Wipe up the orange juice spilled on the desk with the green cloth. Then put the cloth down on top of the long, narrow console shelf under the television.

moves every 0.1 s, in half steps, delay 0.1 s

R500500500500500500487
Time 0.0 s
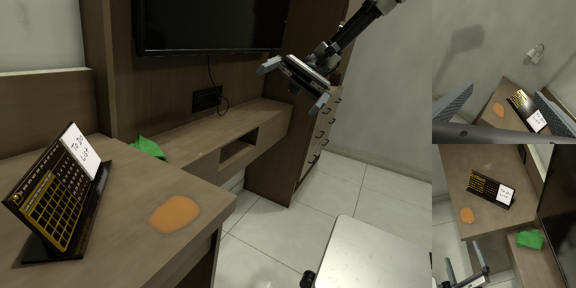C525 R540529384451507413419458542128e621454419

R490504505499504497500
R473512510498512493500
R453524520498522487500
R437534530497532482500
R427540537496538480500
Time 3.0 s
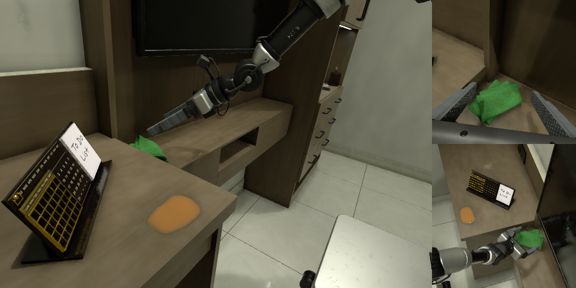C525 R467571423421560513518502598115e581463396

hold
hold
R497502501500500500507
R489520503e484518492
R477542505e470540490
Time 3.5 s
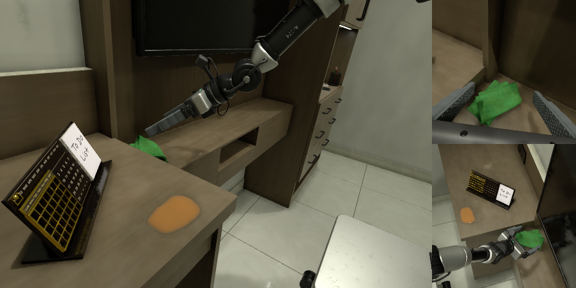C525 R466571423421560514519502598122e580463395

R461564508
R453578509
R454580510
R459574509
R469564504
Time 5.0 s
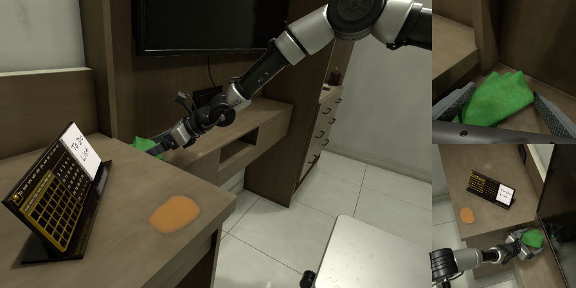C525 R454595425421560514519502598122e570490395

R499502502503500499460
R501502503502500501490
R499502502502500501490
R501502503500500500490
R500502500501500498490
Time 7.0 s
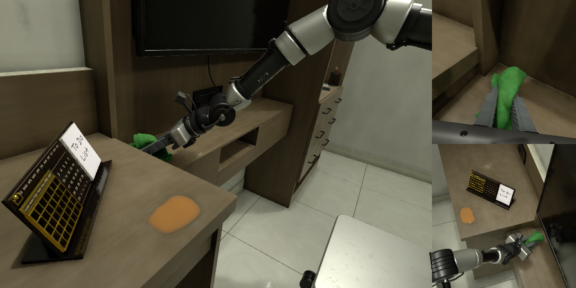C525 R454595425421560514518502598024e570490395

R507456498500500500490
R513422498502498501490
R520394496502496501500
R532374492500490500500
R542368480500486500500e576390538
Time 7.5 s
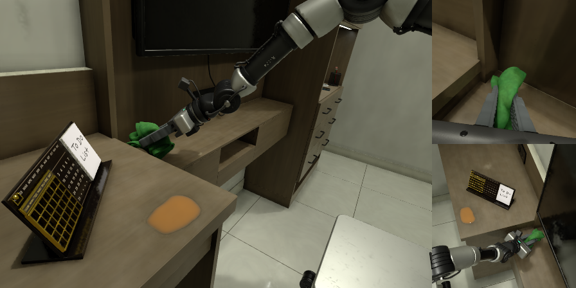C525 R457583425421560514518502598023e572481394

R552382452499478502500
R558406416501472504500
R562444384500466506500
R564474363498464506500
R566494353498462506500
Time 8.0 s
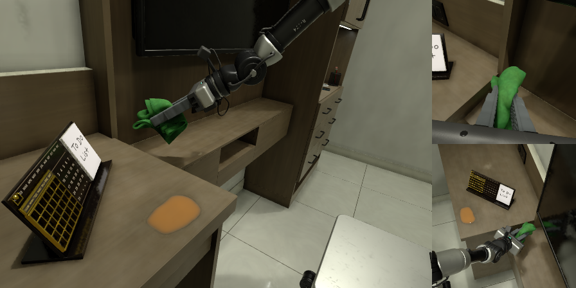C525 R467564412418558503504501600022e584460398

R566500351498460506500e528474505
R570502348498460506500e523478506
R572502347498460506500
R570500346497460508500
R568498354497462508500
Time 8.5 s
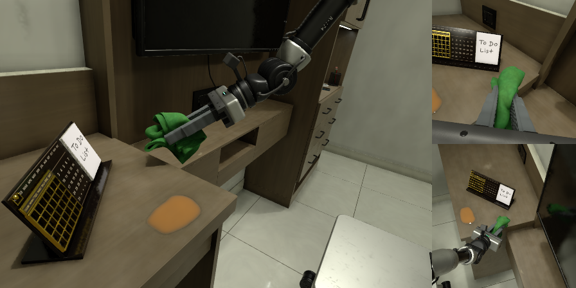C525 R480564384418555483481502598022e589453396

R558498372498466506500
R547498396499472504500
R532500430499480502500
hold
hold
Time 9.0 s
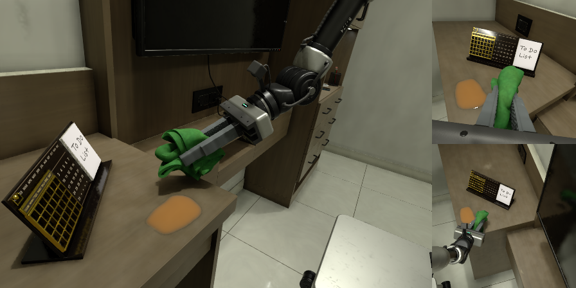C525 R489563363421552468464501593022e590450394

hold
R501500498500496500500
hold
hold
hold
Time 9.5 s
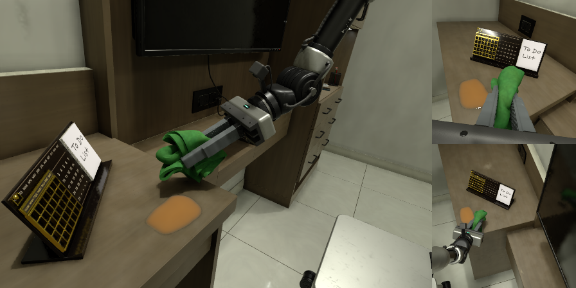C525 R490563362421552467462502592022e590450394

R503522484
R507542473
R507560460
R503562459
R491552451
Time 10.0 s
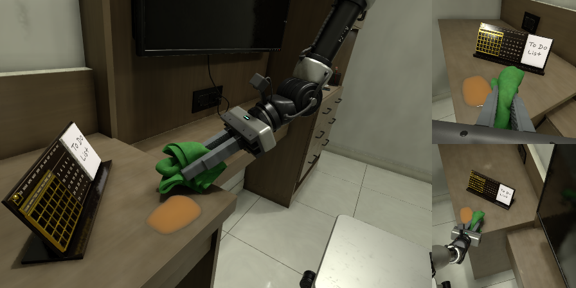C525 R490570358421552466462502592022e586453393

R479538442
R466522432
R458512423e461518453
R454508415e463516448
R452506410e463516446
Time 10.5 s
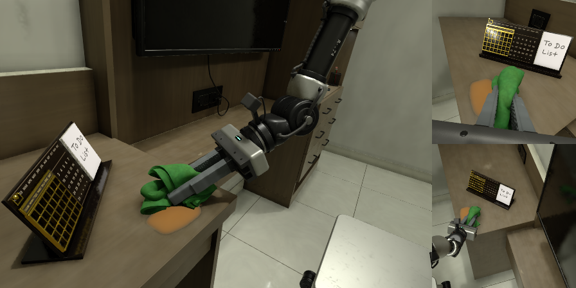C525 R485575346421551467462501592022e578459387

R450506410e463518441
R450508416e466520444
R454508453e476520471
R465508497e491520503
R489506539e507512536
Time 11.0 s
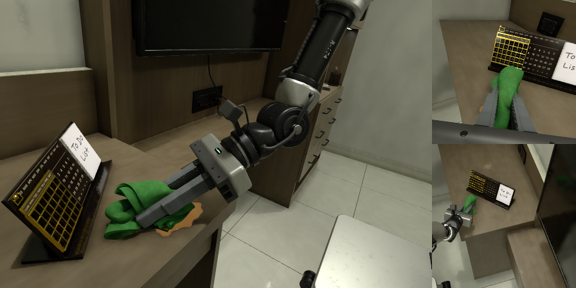C525 R476575333421551467462501593022e571461376

R513508568e522506556
R534508587e530500567
R547508592e538496570
R553506594e542492569
R559504589e546490566
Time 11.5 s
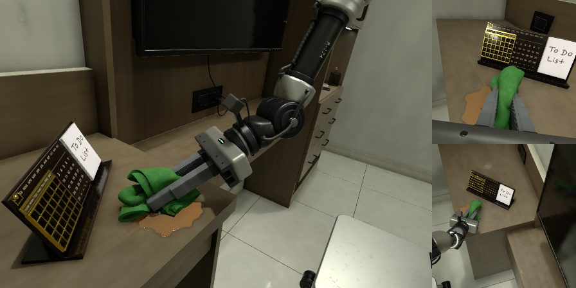C525 R479575345421551466462501592022e575462384

R570504563e541484547
R573506528e531480527
R554506482e508484496
R526506448e488492473
R496506425e473500455
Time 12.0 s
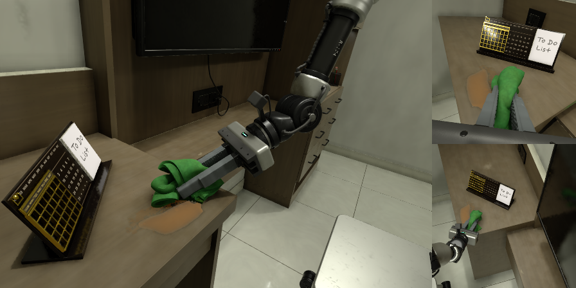C525 R490575352421551467462501593022e581459392

R472506413e463508446
R458506410e461512441
R451506408e461516441
R449506407
R451506408
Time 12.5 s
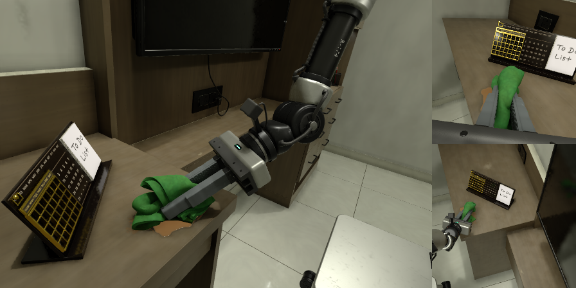C525 R484575337421551467462501592022e575459382

R469506410
R491506419
R523506457
R546506501
R560508541
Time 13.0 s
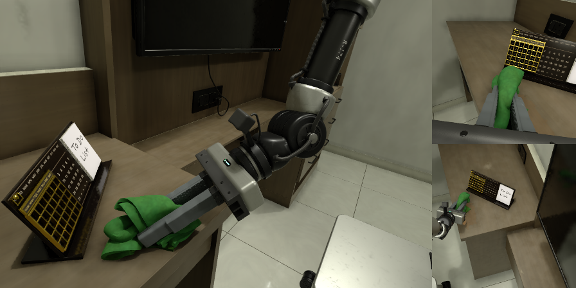C525 R480575323421551467462501593022e570460370

R563508571e528488560
R560508585e534490570
R558508591e537490571
R558508591e539492568
R556506590e541490566
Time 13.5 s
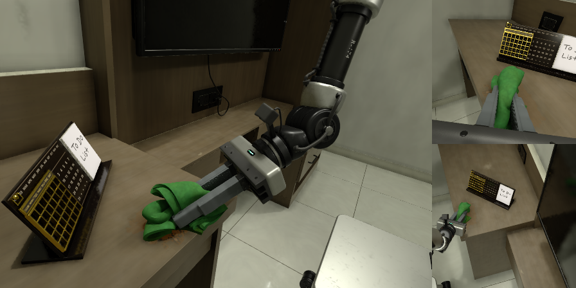C525 R491575336421551466462501592022e575458379

R550498590
R542486590
R519464589501502496500
R497442590501506496500
R471430594502512494500
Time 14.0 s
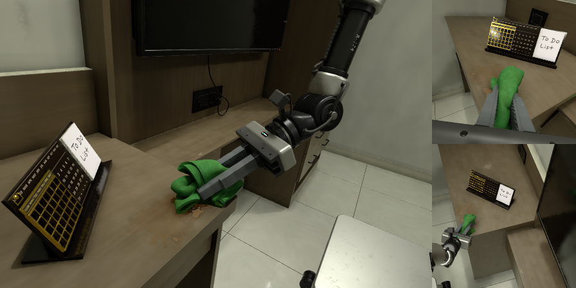C525 R499572353421552467463502593022e583454390

R452432600502520494500
R446440598503524492500
R450452587502522494500
R464466558501516496500
hold
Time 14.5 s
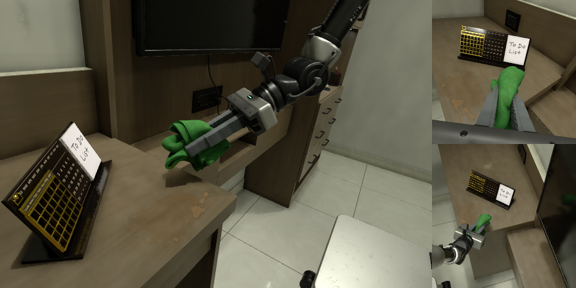C525 R491560371420555478474502597022e592445390

R492492512
R498496506500504500500
hold
R499500502500504500500
hold
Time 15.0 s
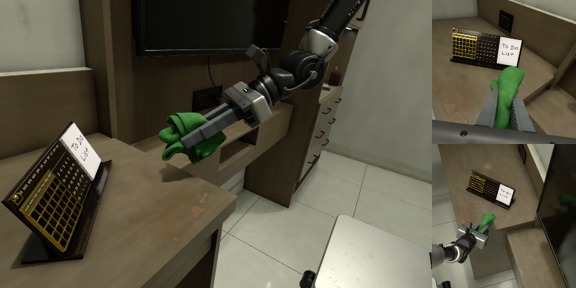C525 R489559374419556480477502597022e593444390

hold
R500500500
hold
hold
hold
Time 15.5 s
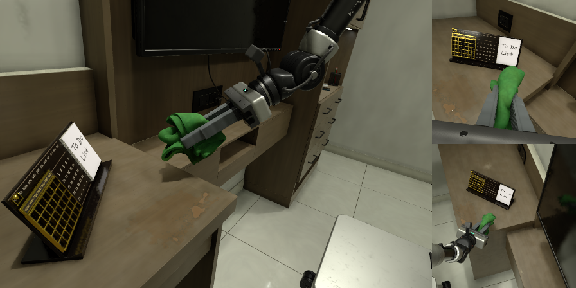C525 R489559374419556481478502598022e593444389

hold
hold
hold
hold
hold
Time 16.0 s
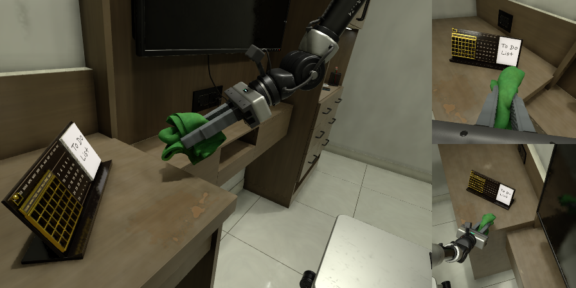C525 R489559374419556481478502598022e593444389

R513516485499496502500e496510511
R528532472499490504500
R542548457499486504500
R547552448498482506500
R551556443498480506500
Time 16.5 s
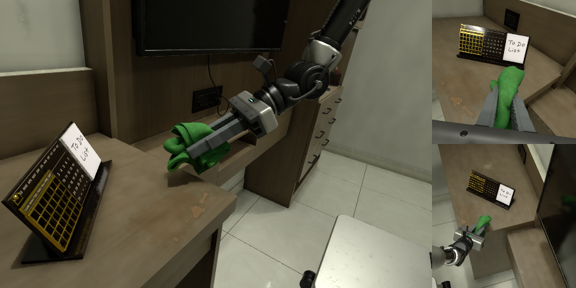C525 R493563369420555477473502596022e592446391

R549556441498480506500
R537554445499482504500
R522548446
R504536444499490502500
R489522437
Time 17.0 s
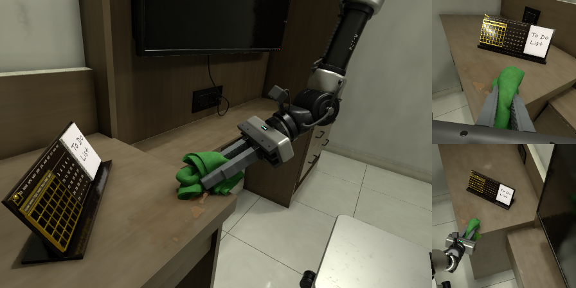C525 R500574359421552468463501593022e586454394

R482512427
R476510420
R473508417
R473508417e468510456
R470508418e468512456
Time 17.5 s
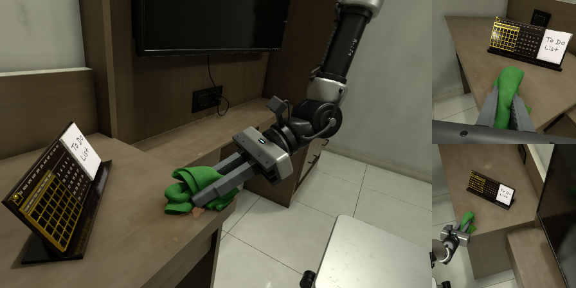C525 R496575346420551467462501593022e580456387

R470510418e469512454
R470508418e470512452
R470508418e472512451
R469508422e473512453
R472508432e478512459
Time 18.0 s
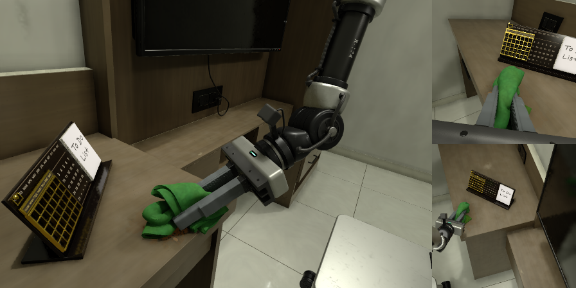C525 R490575332420551467462501593022e574457378

R487508470e490508486
R505510510e503506516
R522510541e514502540
R534510558e520498549
R542510569e525494551
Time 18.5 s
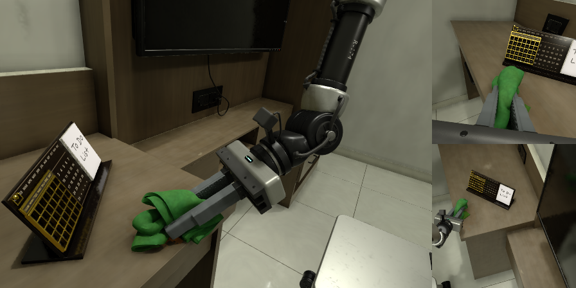C525 R489575329420550466461501592022e573458375

R544510571e529492552
R542510575e531494552
R539508578e532494555
R536508582e534494556
R531508584e537496554
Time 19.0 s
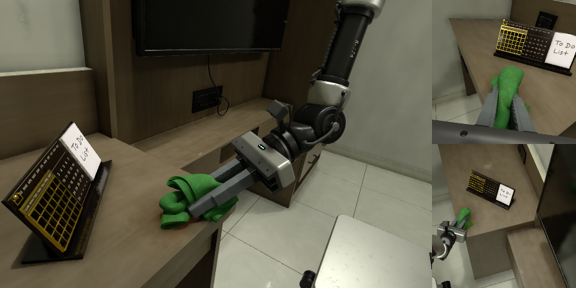C525 R496574342420550466461501592022e578457384

R528506585e539496553
R524500586e542492550
R516480585501500496500e549476542
R500456582501502496500e556460529
R471434581502510494500e551446504
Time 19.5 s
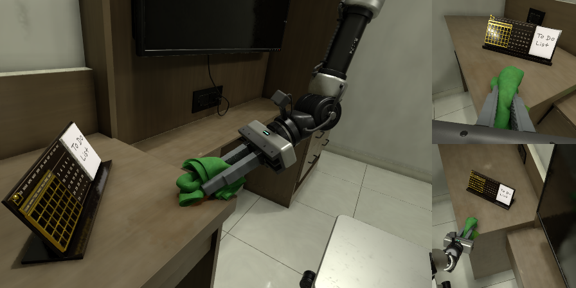C525 R501573358421551466462502592022e585455394

R444426578503520492500e540444482
R432430572503526492500e527450469
R435440563503526492500e516460465
R453458541502520494500e509474473
R473474523
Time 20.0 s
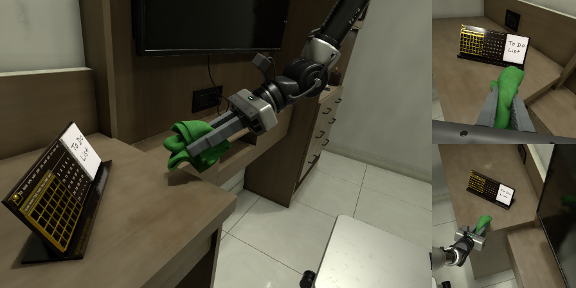C525 R491561372420555478474502597022e593446392

hold
hold
hold
hold
hold
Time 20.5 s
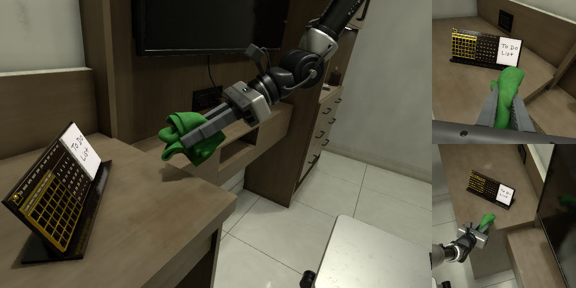C525 R489558374420556480477502597022e594444390

R499500502500502500500
hold
hold
R500500500
hold
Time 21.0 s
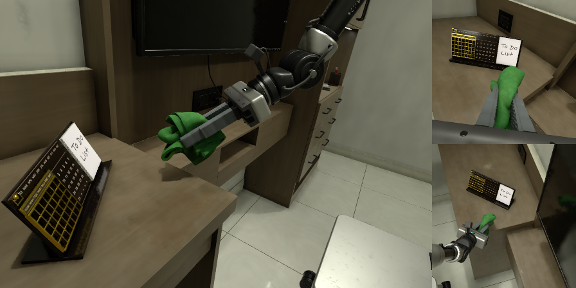C525 R489558374420556481478502597022e593444390

R500500500500502500500
hold
hold
R489502528500508500500
R478504560500514500500
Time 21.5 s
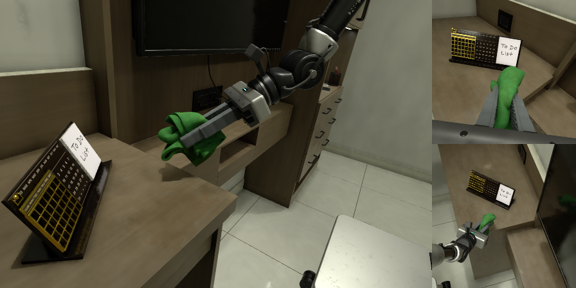C525 R489558374419556481478502598022e593444389

R462508595500522500500
R454512620500528500500
R449514635500534500500
R448516643501536498500
R452526644501534498500
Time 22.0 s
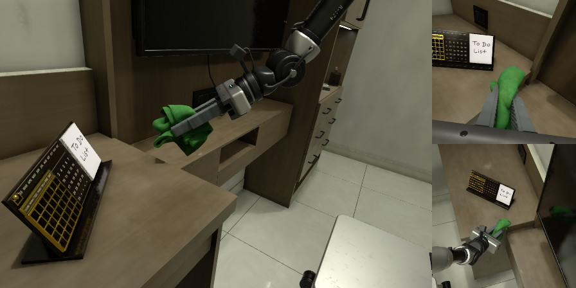C525 R481560393418556493493502600021e591448393

R455540641501532498500e471558530
R460560634500528500500e466574537
R462574626500526500500e463586536
R465584619500524500500e460594531
R466588613502522501500e463598528
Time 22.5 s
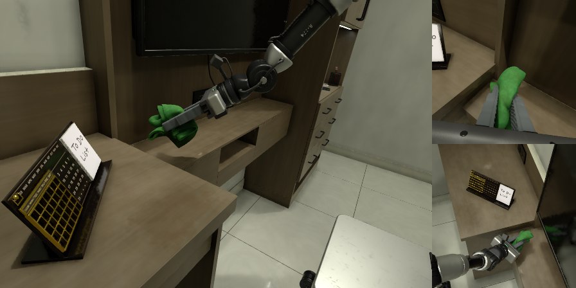C525 R473570420418557508511502599021e587460400

R470584597502518501500e466596525
R472578577502514501500e468588515
R477572549500510500500e473578510
R480568529e474570502
R482564515e476562496
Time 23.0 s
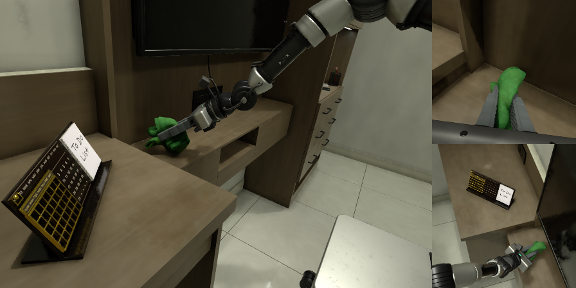C525 R467586436420557515520502598021e581478406

R484554509
R490538505
hold
R499510502500504500500
hold
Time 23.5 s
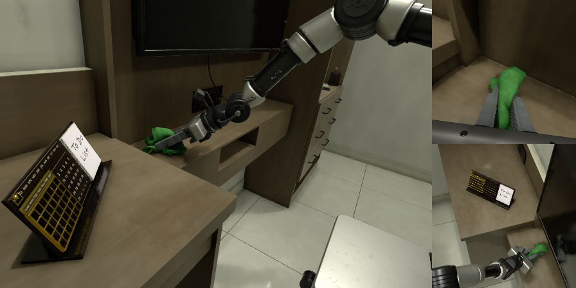C525 R465594437420557516520502598021e579488406

hold
hold
hold
R500502500500502500540
R500502500500500500540
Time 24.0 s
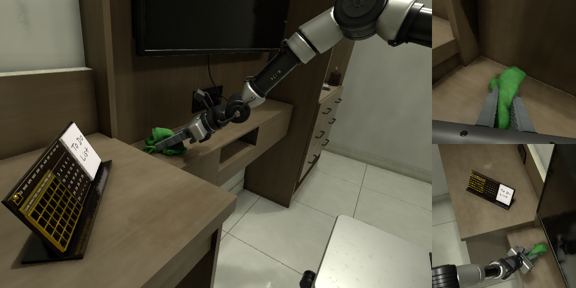C525 R465594438420557516521502598025e578488406

R503498499500500500540
R504494499500500500540
R509482499500500500535
R514470496
R523454495
